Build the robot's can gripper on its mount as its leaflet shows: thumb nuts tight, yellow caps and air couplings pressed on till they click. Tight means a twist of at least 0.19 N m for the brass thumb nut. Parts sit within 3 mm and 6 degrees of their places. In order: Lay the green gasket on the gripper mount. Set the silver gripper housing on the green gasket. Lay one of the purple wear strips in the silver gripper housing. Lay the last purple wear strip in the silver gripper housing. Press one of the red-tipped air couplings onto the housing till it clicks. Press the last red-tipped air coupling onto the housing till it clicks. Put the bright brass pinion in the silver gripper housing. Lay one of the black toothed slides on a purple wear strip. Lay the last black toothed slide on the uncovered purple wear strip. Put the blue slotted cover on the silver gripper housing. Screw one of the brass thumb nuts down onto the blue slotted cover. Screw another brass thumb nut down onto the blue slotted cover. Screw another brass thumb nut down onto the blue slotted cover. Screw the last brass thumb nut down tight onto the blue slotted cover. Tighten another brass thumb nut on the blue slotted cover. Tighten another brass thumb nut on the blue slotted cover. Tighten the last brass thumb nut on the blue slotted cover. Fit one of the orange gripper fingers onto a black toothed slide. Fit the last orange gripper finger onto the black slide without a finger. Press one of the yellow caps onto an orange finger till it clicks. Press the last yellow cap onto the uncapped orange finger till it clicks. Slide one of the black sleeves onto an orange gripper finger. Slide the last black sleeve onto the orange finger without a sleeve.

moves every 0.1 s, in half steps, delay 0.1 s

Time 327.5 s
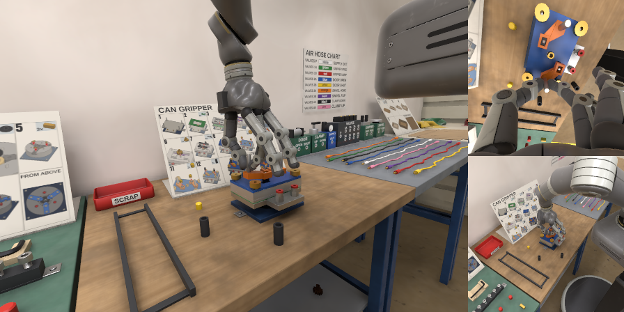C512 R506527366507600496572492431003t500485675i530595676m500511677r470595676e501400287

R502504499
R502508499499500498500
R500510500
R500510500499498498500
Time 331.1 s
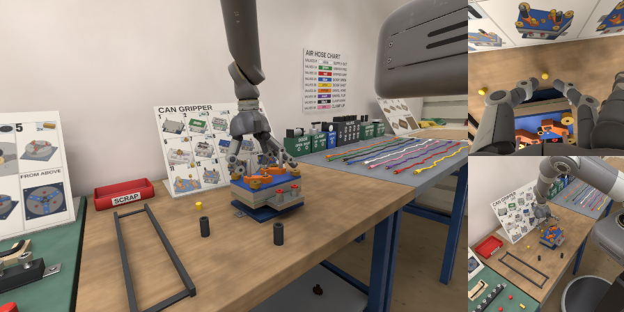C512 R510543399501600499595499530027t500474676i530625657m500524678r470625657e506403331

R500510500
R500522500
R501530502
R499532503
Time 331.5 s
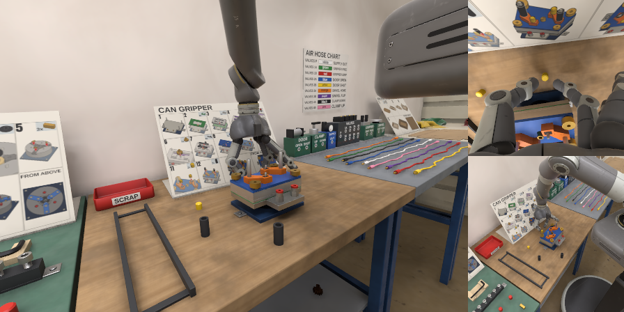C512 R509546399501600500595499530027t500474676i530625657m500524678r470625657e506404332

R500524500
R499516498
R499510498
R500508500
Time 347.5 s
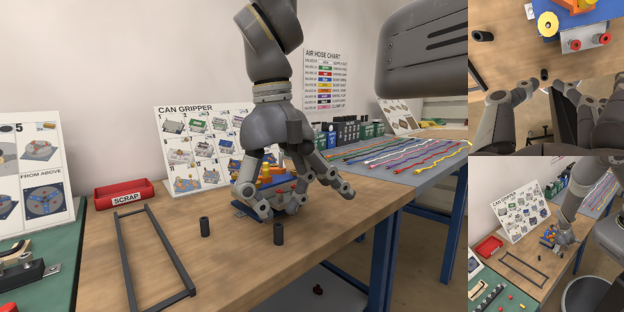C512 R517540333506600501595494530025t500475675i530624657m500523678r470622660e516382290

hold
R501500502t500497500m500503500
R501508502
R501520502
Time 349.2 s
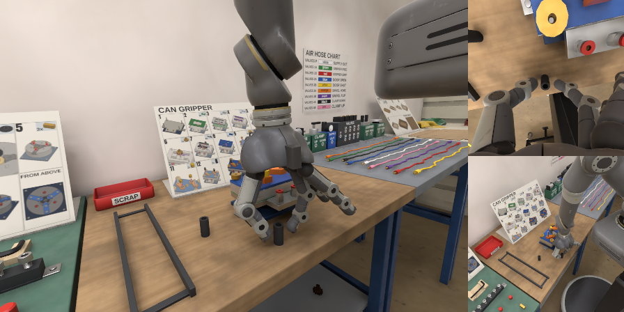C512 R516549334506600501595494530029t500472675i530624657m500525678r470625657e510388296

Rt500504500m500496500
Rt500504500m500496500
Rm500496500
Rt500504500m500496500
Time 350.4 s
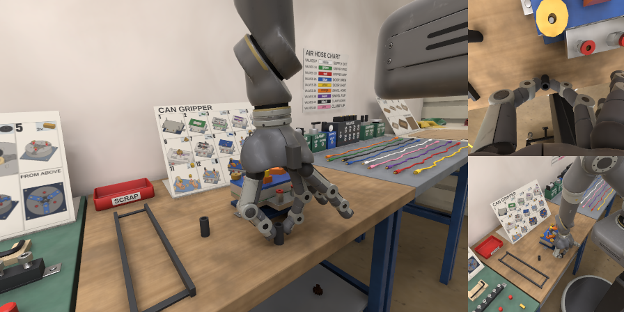C512 R516549334506600501595494530011t500480675i530619662m500515677r470618662e510388296

Ri500492506m500485494r500492506
Ri500492505r500492505
Ri500492505r500492505
Ri500492505r500492505
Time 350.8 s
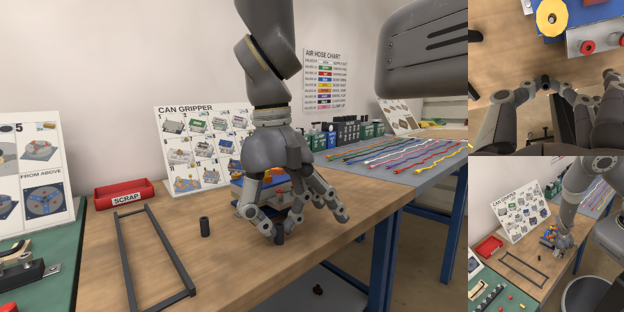C512 R516549334506600501595494530011t500481675i530609669m500515677r470608669e510388296

Ri500492505r500492505
Ri500492504r500492504
R500498500
R500488500i500495502
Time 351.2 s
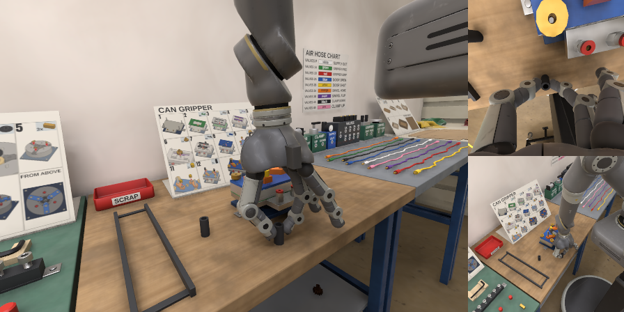C512 R516549334506600501595494530011t500481675i530599674m500515677r470598675e510388296

R500474500i500496502r500497501
R499460507500498500500
R495450519500496500500
R489436540500494500500e534468477
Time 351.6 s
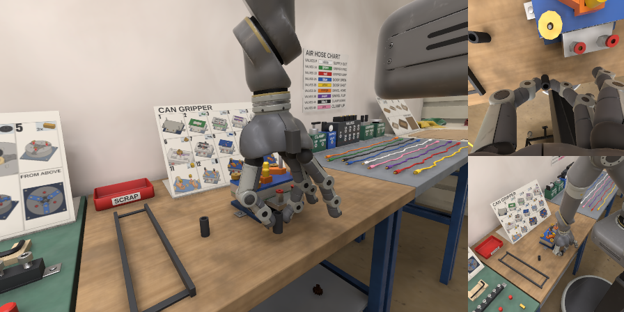C512 R516542335505600501595494531011t500481675i530595676m500515677r470595676e514384294

R485426556500490500500e533470481
R481424567500488500500
R480426574500488500500
R475430578499488498500
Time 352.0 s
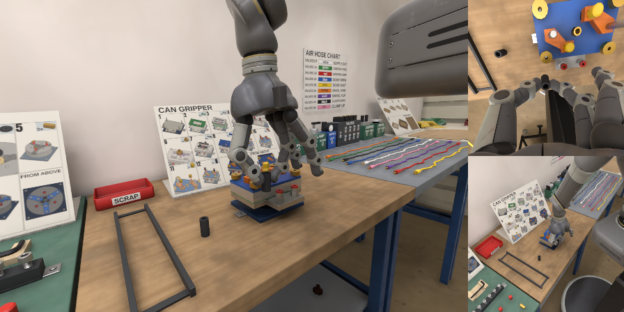C512 R512526347504600501592495538011t500481675i530594677m500515677r470595676e521377291

R475440578499490498500
R477456569500492500500
R482472554500494500500
R488492533502496499500
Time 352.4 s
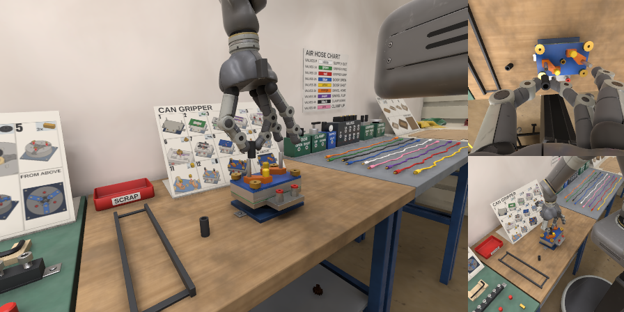C512 R507514362505600501589495544011t500481675i530594677m500515677r470595676e524374295

R493510514
hold
R500504500
hold
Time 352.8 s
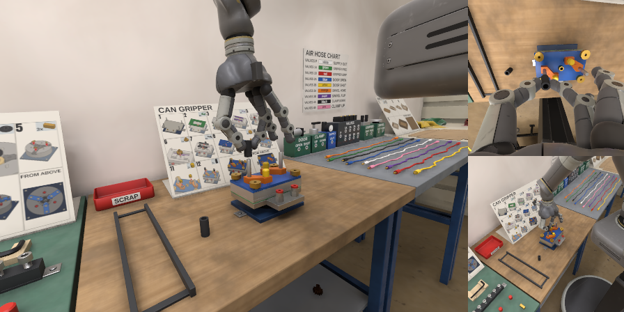C512 R506515365505600502589494546011t500481675i530594677m500515677r470595676e522376297

hold
R500500500
R500504500
R501508502
R501510502
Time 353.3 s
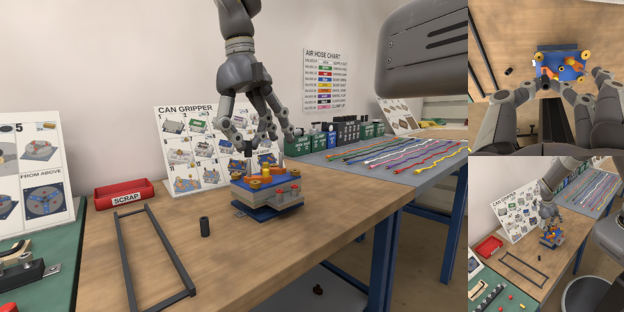C512 R506516365505600502589495545011t500481675i530594677m500515677r470595676e522376297

R501510502
R502510499
R502510499
R501512502
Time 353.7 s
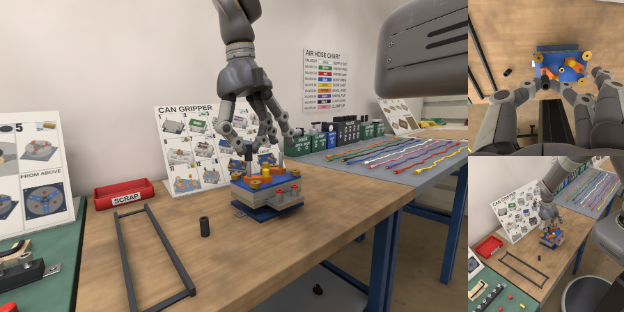C512 R506518366505600502589495545011t500481675i530594677m500515677r470595676e520377298

R501512502
R500510500
R499510498
R499510498
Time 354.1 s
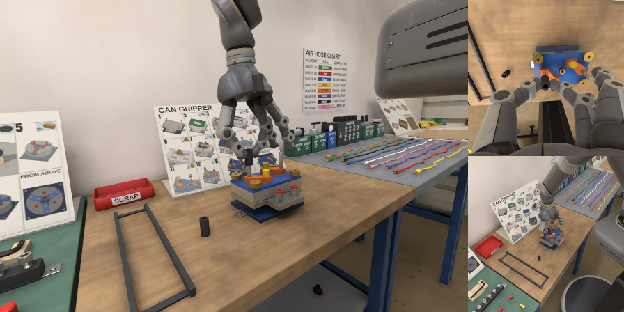C512 R506521366505600502589494545011t500481675i530594677m500515677r470595676e519379299

R498510501
R498510501
R500510500
R502510499
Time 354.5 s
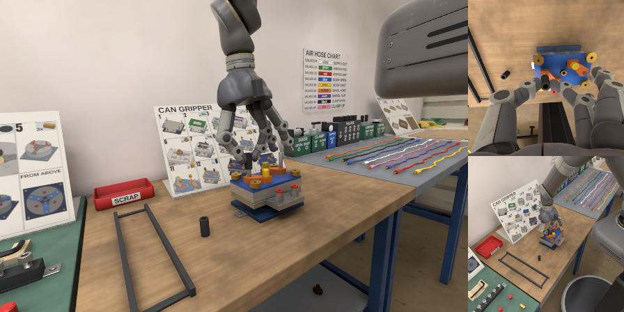C512 R506523366505600502589494545011t500481675i530594677m500515677r470595676e517380300

R502512499
R500510500
R500510500
R500510500
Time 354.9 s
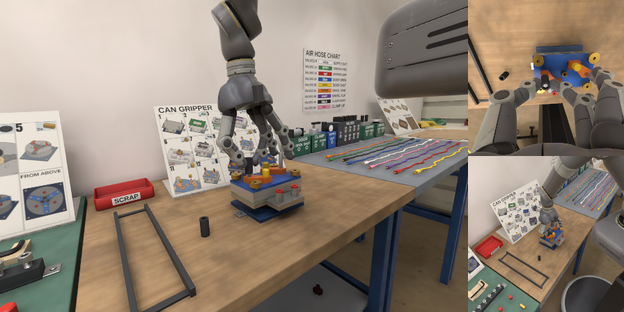C512 R506525366505600502589494545011t500481675i530594677m500515677r470595676e516381301

R500510500
R500506500
hold
R500500500
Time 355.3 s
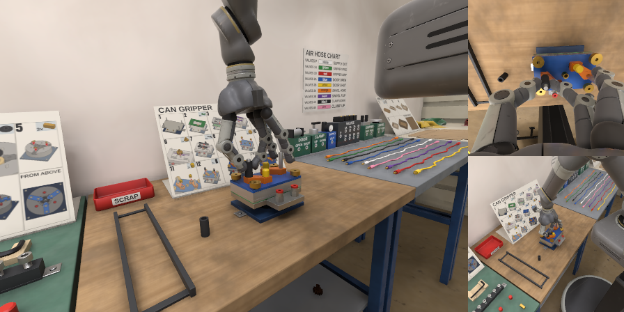C512 R506527366505600502589494545011t500481675i530594677m500515677r470595676e515382302

hold
Rt500509497m500488496
Rt500503499m500495499
R502498499t500499500m500501500
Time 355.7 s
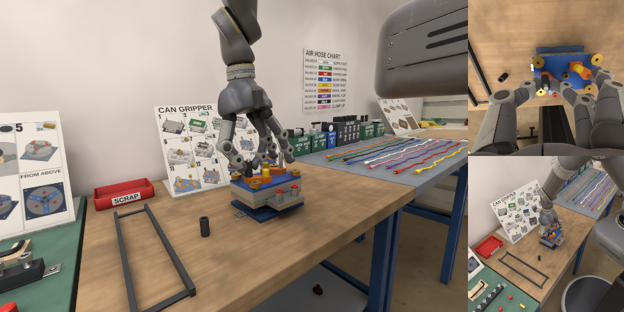C512 R506527366505600502589495545011t500481675i530594677m500515677r470595676e515382302

Rt500498500m500502500
Rt500497500m500503499
Rt500496500m500503500
Rt500494500i500514493m500506500r500514493
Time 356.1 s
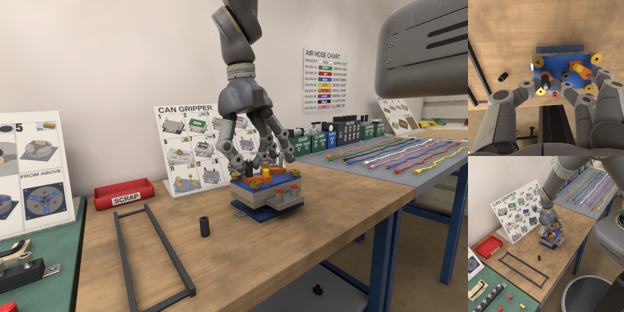C512 R506527366505600502589495545016t500479675i530594677m500518678r470595676e515382302

Rt500496500i500517491r500517491
R500498500i500521487r500517490
R500488500t500498500i500515489m500504500r500516489
R502474499i500513490r500513490
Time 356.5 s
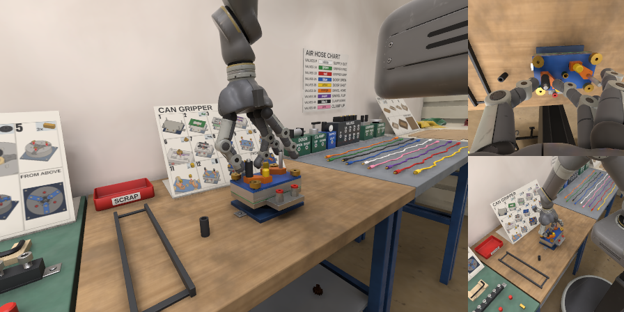C512 R506527366505600502589495545026t500474675i530610668m500523678r470610668e515382302

R502468484498508501500r500509492
R498472466498518501500i500505496e511488456
R478498449499534498500i500502498r500505496e490512441
R450526434501548497500r500505496e468536435
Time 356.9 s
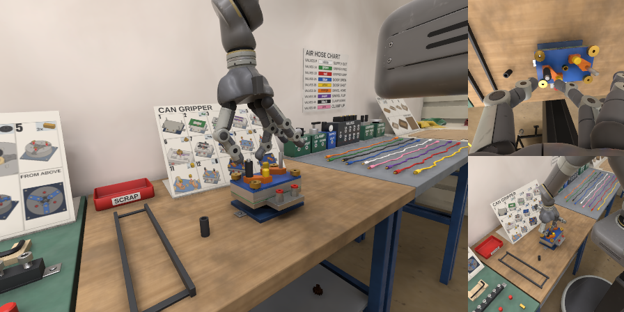C512 R506521362504600501592496539030t500473675i530623658m500526678r470619662e519379297

R427552438502554499500i500501499e447560438
R421564447500552500500r500503497e439574446
R426562456500546500500
R438552462501538502500
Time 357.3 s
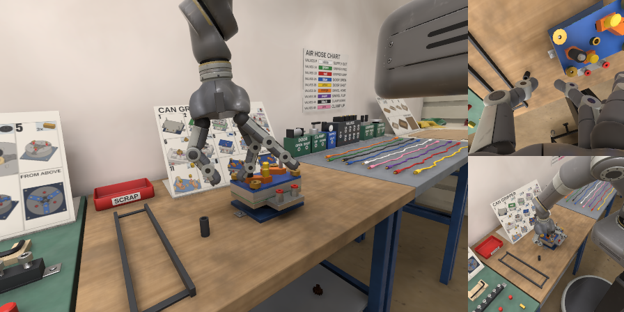C512 R492530349506600500600494502031t500472675i530625657m500526678r470624658e509391283

R456538473499526503500
R472524486499516503500
R485512496501508502500
hold
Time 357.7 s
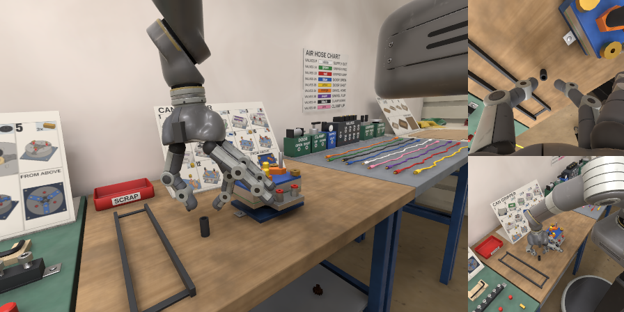C512 R482539343506600498598494480031t500472675i530625657m500526678r470624657e502401277

hold
R501500502498500501500
R501500502
R500500500
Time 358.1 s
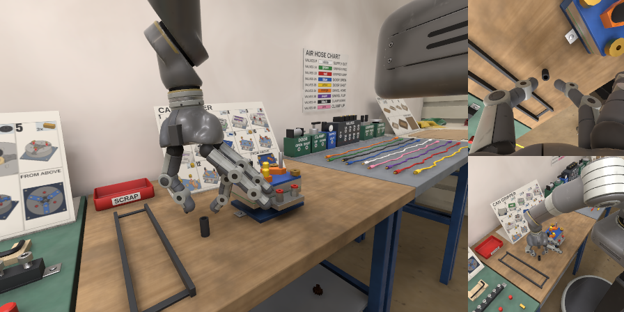C512 R481540343505600498597494478031t500472675i530625657m500526678r470624657e502402277

R502508499
R502520499
R501530502
R501534502
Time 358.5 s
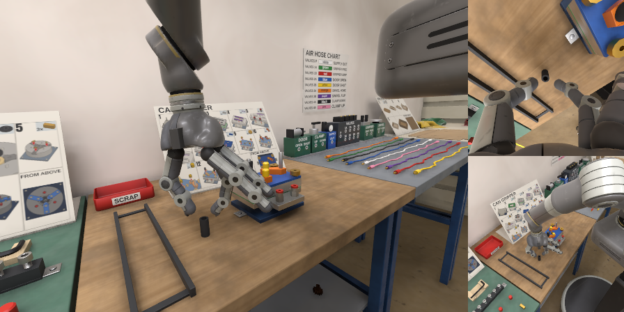C512 R481542343505600498598494479031t500472675i530625657m500526678r470625657e501403278

R503528501
R502518499
R502512499
R503508501
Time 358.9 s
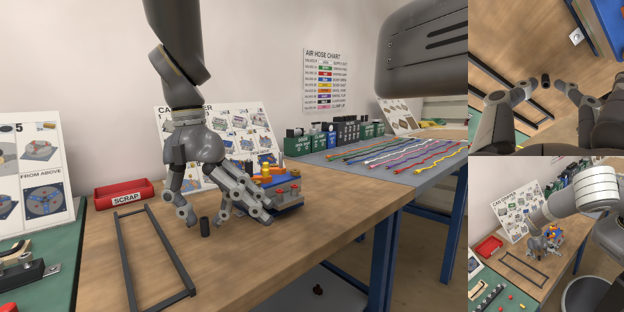C512 R482548343505600498598494479031t500472675i530625657m500526678r470625657e499407279

hold
hold
hold
Rt500504500m500496500
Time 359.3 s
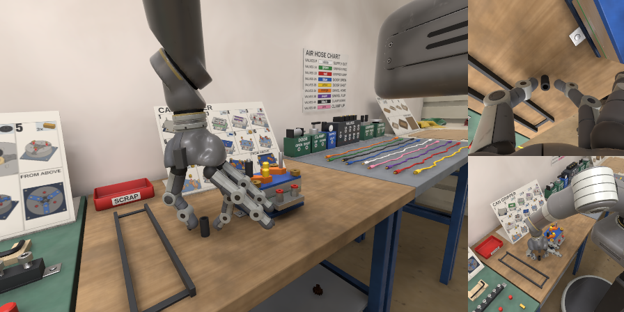C512 R482549343505600498598494479031t500472675i530625657m500526678r470625657e498408280

hold
Rm500496500
Rt500504500m500496500
Rt500504500m500496500
R500500500m500496500
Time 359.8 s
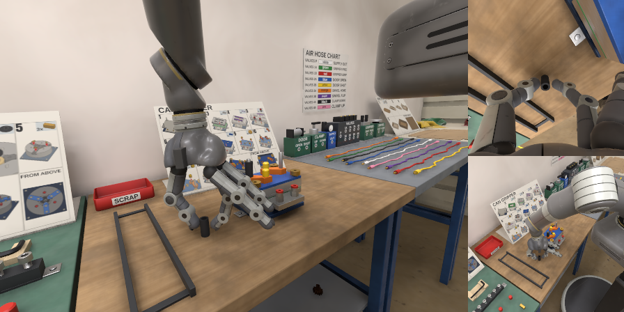C512 R482549343505600498598494479021t500477675i530625657m500521678r470625657e498407280

Rt500504500m500496500
Rt500504500m500496500
Rm500496500
Rt500502499i500499501m500495498r500499501
